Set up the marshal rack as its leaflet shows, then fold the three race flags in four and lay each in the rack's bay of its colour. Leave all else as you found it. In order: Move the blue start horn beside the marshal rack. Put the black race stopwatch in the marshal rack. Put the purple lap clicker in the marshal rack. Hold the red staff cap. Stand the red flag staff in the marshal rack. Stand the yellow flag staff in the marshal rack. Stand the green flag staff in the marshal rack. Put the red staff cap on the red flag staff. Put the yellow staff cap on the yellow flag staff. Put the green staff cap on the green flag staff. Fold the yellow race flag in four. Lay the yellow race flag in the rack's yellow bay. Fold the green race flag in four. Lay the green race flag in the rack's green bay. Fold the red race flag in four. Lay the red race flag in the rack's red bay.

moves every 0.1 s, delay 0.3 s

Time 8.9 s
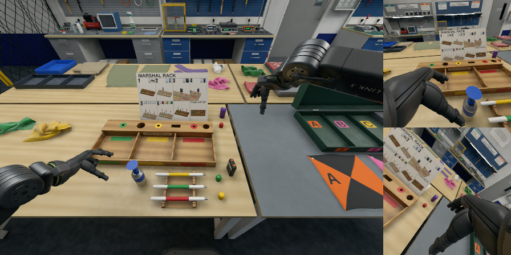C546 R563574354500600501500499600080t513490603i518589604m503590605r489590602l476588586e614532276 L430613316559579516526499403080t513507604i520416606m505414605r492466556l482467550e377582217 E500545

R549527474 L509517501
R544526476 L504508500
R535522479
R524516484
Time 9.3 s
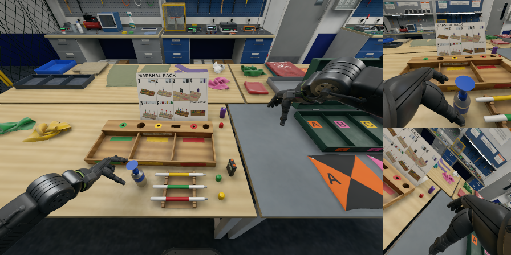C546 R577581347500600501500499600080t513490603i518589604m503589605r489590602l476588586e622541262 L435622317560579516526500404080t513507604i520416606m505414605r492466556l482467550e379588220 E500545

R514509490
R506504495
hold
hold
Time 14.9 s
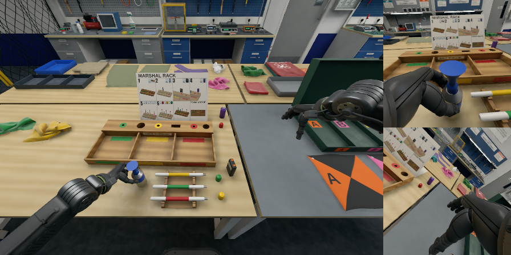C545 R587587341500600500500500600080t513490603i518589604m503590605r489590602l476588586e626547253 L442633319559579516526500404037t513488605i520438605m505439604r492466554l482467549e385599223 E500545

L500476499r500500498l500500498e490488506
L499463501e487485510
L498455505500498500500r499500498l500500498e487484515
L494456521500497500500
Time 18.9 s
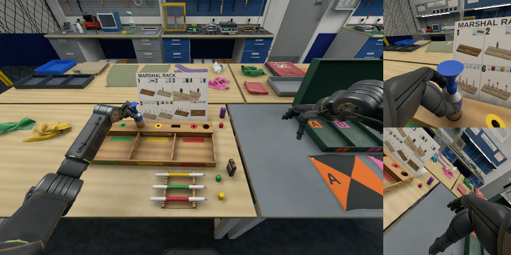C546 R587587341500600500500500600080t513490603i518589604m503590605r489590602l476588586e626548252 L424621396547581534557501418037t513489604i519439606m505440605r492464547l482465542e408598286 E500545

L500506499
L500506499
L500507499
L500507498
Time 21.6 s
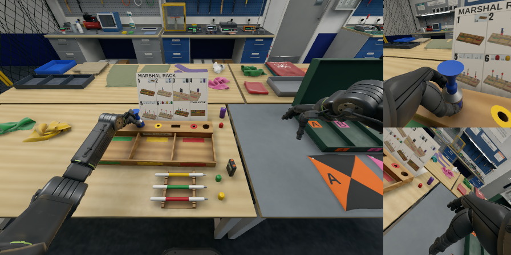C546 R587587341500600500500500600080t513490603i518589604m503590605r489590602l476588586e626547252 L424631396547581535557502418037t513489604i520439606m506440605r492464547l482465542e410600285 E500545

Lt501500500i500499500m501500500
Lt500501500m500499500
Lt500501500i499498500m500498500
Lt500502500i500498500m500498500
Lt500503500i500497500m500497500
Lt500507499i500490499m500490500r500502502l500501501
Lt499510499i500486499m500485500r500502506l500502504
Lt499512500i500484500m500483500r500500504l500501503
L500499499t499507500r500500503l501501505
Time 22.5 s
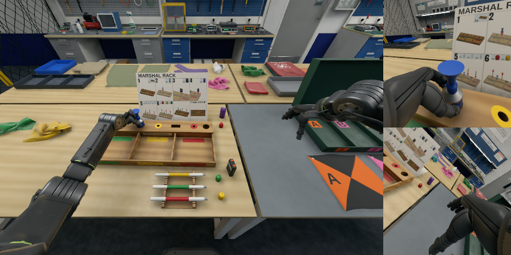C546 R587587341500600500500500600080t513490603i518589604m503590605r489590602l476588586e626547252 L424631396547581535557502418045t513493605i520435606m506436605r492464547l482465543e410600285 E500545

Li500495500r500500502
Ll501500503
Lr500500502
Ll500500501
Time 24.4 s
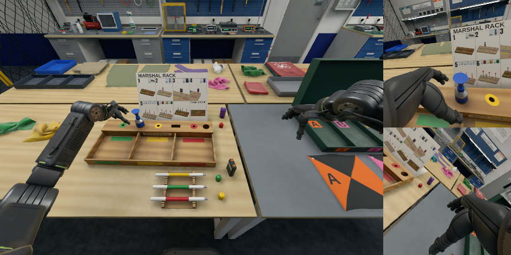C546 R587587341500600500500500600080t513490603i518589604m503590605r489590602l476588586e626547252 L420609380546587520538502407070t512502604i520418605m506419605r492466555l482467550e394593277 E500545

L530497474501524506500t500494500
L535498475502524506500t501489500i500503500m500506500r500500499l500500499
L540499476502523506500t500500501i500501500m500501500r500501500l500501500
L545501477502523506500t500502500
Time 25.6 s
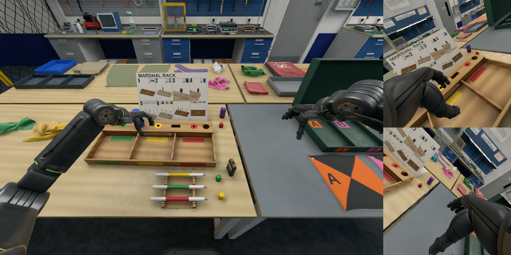C546 R587587341500600500500500600080t513490603i518589604m503590605r489590602l476588586e626547252 L456607356529596494464505407050t512492604i520430605m506429605r492467555l482467550e394591279 E500545

L567498482503523506500e528486534
L568499481502523506500e533486535
L566499481503522506500e536487533
L564500480502522506500t500498500i500502500m500502500e538484532
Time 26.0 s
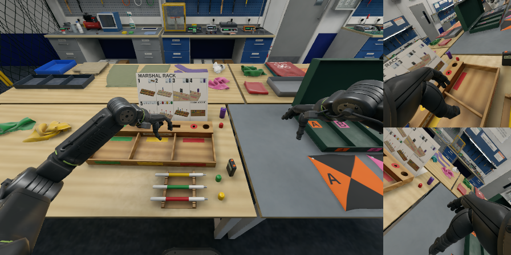C546 R587587341500600500500500600080t513490603i518589604m503590605r489590602l476588586e626547252 L476607351520598490441503419050t512492604i520430605m506429605r492467555l482467550e401588289 E500545

R499499499 L562501480503522505500t500494500l500500499e540486528
L563502479504521504500t500498500e543490525
L564505479505520503500t500494500i500503500m500503500
L566509480505518502500t500501500i500500499m499500500
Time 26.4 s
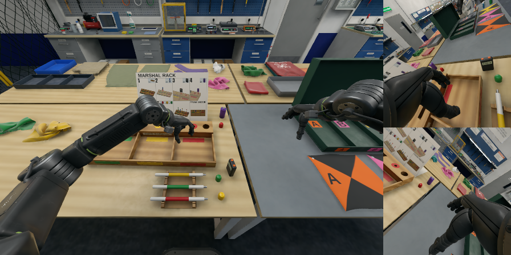C546 R587587341500600500500500600080t513490603i518589604m503590605r489590602l476588586e626547252 L497607345510599489423500436048t512491604i520430605m506430605r492467555l482467550e413583299 E500545

L566513480505518501500i500499500
L566516480505517501500t500503500i500499500m500499500l500500501
L563518479505518501500
L559519480506518501500
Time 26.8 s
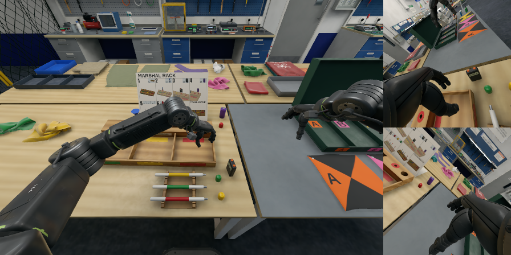C546 R587587341500600500500500600080t513490603i518589604m503590605r489590602l476588586e625547252 L517609338504600492411499454042t512488604i520432605m505432605r492467555l482467550e428582305 E500545

L546520484506518501500
L532521488505517501500
L517522493504512500500
L506524496502507500500
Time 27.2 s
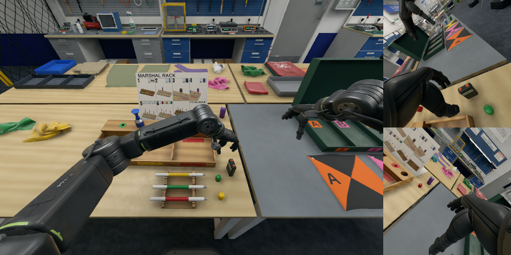C546 R587587341500600500500500600080t513490603i518589604m503590605r489590602l476588586e625547252 L537615332500600497404499473045t512490604i520432605m505431605r492467555l482467550e445584307 E500545

L501522498
L499518498
L499511498
hold
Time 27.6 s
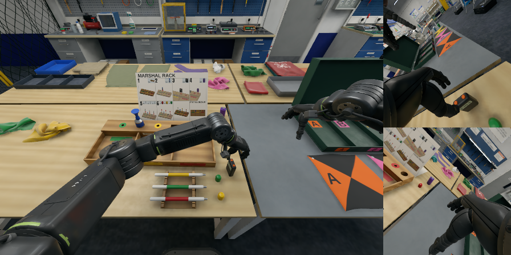C546 R587587341500600500500500600080t513490603i518589604m503590605r489590602l476588586e625547252 L543622331499600500401499486045t512490604i520432605m505431605r492467555l482467550e449586305 E500545

L499502499
hold
hold
hold
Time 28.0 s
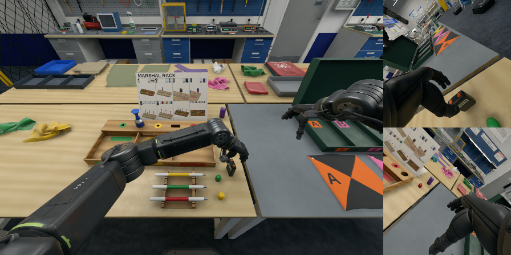C546 R587587341500600500500500600080t513490603i518589604m503590605r489590602l476588586e625547252 L543626330499600500401499486045t512490604i520432605m505431605r492467555l482467550e449588305 E500545

L498504500t500495500i500505500m500505500
L497509500t500494500i500503500m500503500l501500499
L497516500t500498500m500502500l501500500
L497520499t500497500i500502500m500502500
L498520499t501490498i499506499m500506499r500499499l500500499
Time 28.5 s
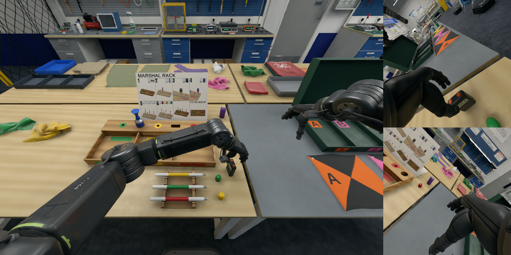C546 R587587341500600500500500600080t513490603i518589604m503590605r489590602l476588586e625547252 L543628331499600500401499486039t512487605i520435605m505435605r492467555l482467550e449588304 E500545

L499517499t500498500i500502500m500501500r500499500l499500500
L499511499t500502500l499500500
Lm500498501l500500501
Li500499500l501500500
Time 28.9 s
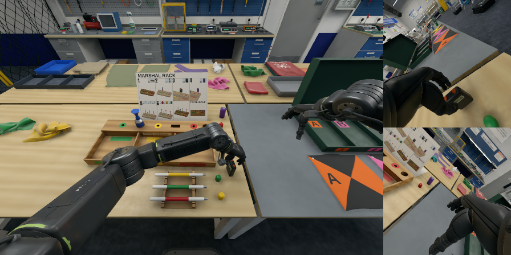C546 R587587341500600500500500600080t513490603i518589604m503590605r489590602l476588586e625547252 L542633331499600500401499486030t513481604i519438605m505438605r492466555l482467550e449591303 E500545

Li500499500
hold
hold
Lt500495500i500505500m500506500
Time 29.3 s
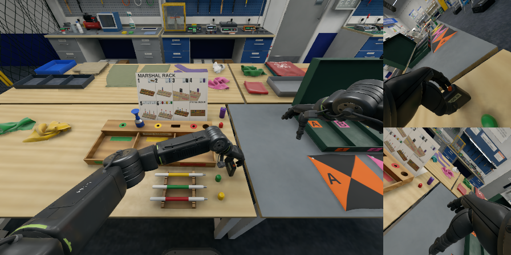C546 R587587341500600500500500600080t513490603i518589604m503590605r489590602l476588586e625547252 L543635331499600501401500486036t513485604i520437605m505436606r492466555l482467550e450592302 E500545

hold
Li500505500m500506500
Lt500496500i500505500m500506499
Lt500497500i500505500m500506500
Lt500496500i500505500m500506500
Lt500496500i500505500m500505500
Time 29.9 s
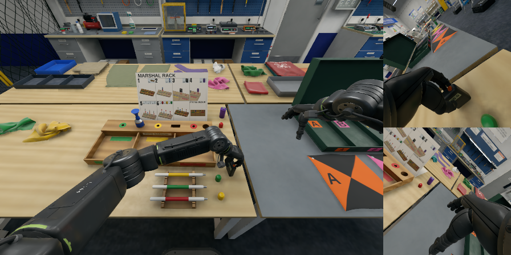C546 R587587341500600500500500600080t513490603i518589604m503590605r489590602l476588586e625547252 L543635331499600500401499486026t513480604i520442605m505442606r492466555l482467550e450592302 E500545

Lt500496500i500505500m500501500
Lt500501500i500505500
Lt500494498i500502499m500504498
Lt501485495i499506497m499509496r500500498l500500498
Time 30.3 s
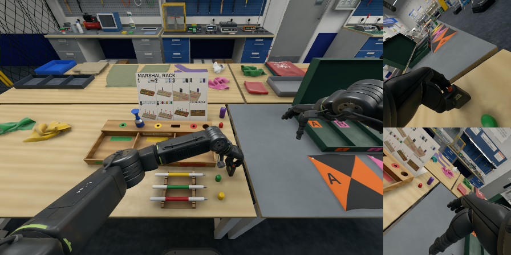C546 R587587341500600500500500600080t513490603i518589604m503589605r489590602l476588586e625547252 L543635331499600500401500486018t513478605i520447606m505448606r492466555l482467550e450592302 E500545

Lt502475492i498509496m499512495
Lt503476492i498511496r500500498
Lr499500498l501500498
Lt502477492m500512495r499500498
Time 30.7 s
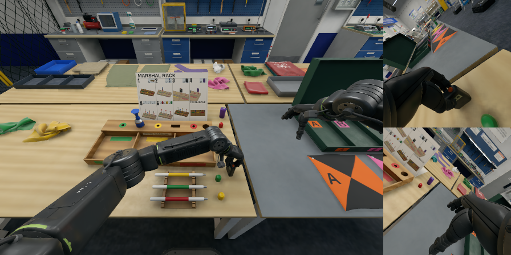C546 R587587341500600500500500600080t513490603i518589604m503590605r489590602l476588586e625547252 L542635331499600500401499486015t513477604i520449605m505449605r492466554l482467549e450592302 E500545

Lr500500498l501500498
L499497499m499512494r500500498l500500498
L499488499
L499476500500499500500t502477491r500500498l500500498e499487507
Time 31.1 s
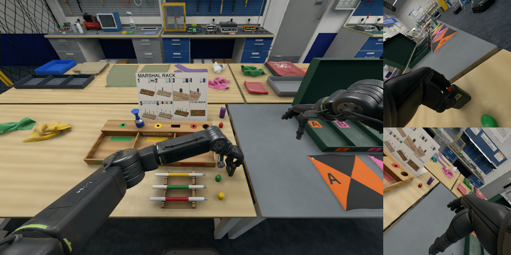C546 R587587341500600500500500600080t513490603i518589604m503589605r489590602l476588586e625547252 L542635331499600500401499486014t513476604i520449605m506449606r491466552l483467547e450592302 E500545

L498463501500497500500
L494455503500494500500r500499498l500499498
L484456512500488500500
L474461523500483499500
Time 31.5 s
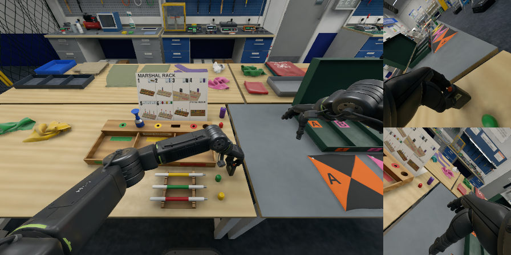C546 R587587341500600500500500600080t513490603i518589604m503590605r489590602l476588586e625547252 L542631331499600501401500485014t513476604i520448605m504449605r492466550l482467545e449589304 E500545

L466470533499480499500
L461479537499478499500i498512496r500499499l500499499
L460487538500478500500
L460493537500478500500
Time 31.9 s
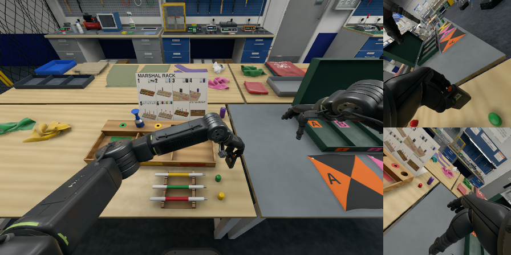C546 R587587341500600500500500600080t513490603i518589604m503590605r489590602l476588586e625547252 L538619335500600500404500473014t513476604i520448605m504449605r492465548l482466543e443584307 E500545

L460496537500478500500
L459498537500477500500
L457500537500477501500
L456501536501477501500
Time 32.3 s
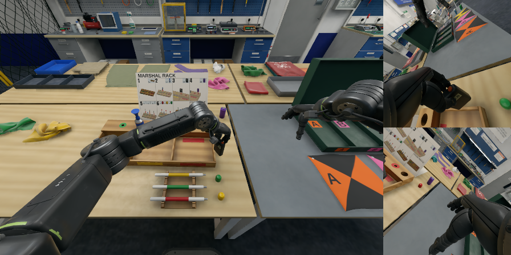C546 R587587341500600500500500600080t513490603i518589604m503590605r489590602l476588586e625547252 L526614348500600499413500450014t513476604i520448605m504449605r492464547l482465542e436582307 E500545

L455501536501478500500e483495499
L456500535501478500500
L457498534501478500500
L459496534500477500500t501478492
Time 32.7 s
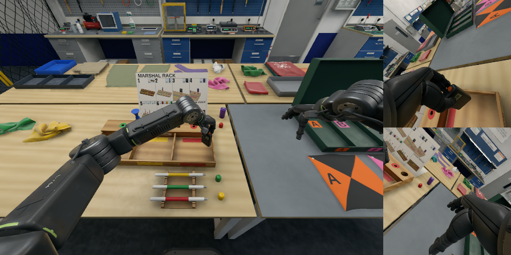C546 R587587341500600500500500600080t513490603i518589604m503590605r489590602l476588586e625547252 L513614360500600499428500430014t513476604i520448605m504449605r492464547l482465542e430582306 E500545

L461496533500477500500
L462497532500477500500
L463498531501478501500
L465499530501478501500
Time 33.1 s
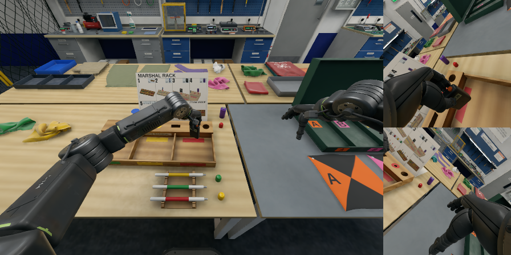C546 R587587341500600500500500600080t513490603i518589604m503590605r489590602l476588586e625547252 L500614371501600499447500415014t513476604i520449605m504449605r492464547l482465542e427580306 E500545

L468499527501478501500
L471499524501477500500
L476498521500478500500
L480499518500479500500
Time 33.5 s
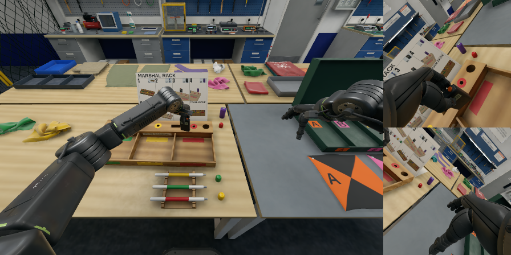C546 R587587341500600500500500600080t513490603i518589604m503590605r489590602l476588586e625547252 L488614382500600500470500405014t513476604i520449605m504449605r492464547l482465542e427578306 E500545

L483501516500485500500
L484505514
L487510513
L489514512
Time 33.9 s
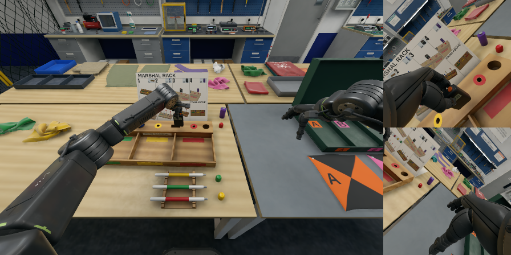C546 R587587341500600500500500600080t513490603i518589604m503590605r489590602l476588586e626547252 L481614389501600499493499400014t513476604i520449605m504449605r492464547l482465542e430577308 E500545

L491514509
L493511506
hold
Lt500477491i498512495
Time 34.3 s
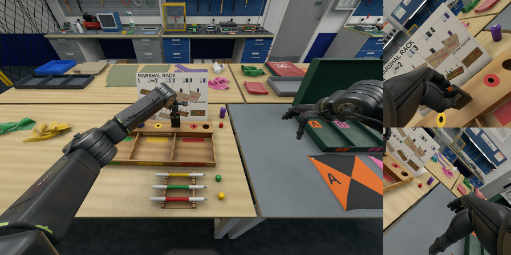C546 R587587341500600500500500600080t513490603i518589604m503590605r489590602l476588586e626547252 L477617394500600499498499400014t513476604i520449605m504449605r492464547l482465542e432577308 E500545

L499500499501500500500
hold
hold
hold
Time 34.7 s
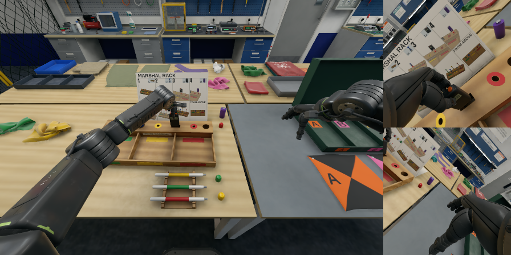C546 R587587341500600500500500600080t513490603i518589604m503590605r489590602l476588586e625547252 L475620395500600499498499400014t512476604i520449605m504449605r492464547l482465542e432578308 E500545

hold
L500500498500501501500
L501501498
L501502498t503477492
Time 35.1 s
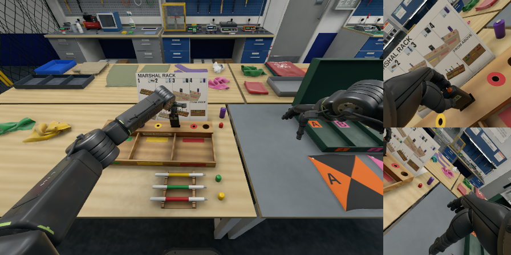C546 R587587341500600500500500600080t513490603i518589604m503590605r489590602l476588586e625547252 L476620395500600500498500400014t511476604i520450605m504449605r492464547l482465542e432578308 E500545

L501503498500501501500
L500505498
L500506499
L499506499
L499506499
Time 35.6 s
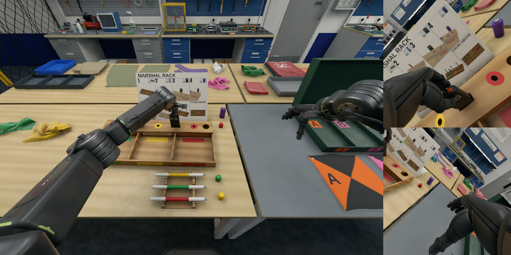C546 R587587341500600500500500600080t513490603i518589604m503590605r489590602l476588586e625547252 L476621395499600500497500400014t511476604i520450605m504449605r492464547l482465542e433578308 E500545

L499506499
L500507498
L500507498t504476491
L500507498
